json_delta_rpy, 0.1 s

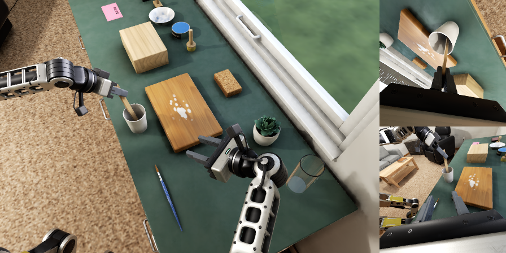R 479 -340 191, 23 87 -44, 97 -26 0, 44. L 602 -43 154, 50 -37 -78, 25 93 -28, 6. Camera 154 -461 829, 50 21 -84, 35 -94 -3

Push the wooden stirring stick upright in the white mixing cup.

{"left": {"position": {"x": -0.2, "y": -0.2, "z": 2.0}, "rotation": {"roll": 1.0, "pitch": -0.1, "yaw": 0.0}, "grip": 0.03}}
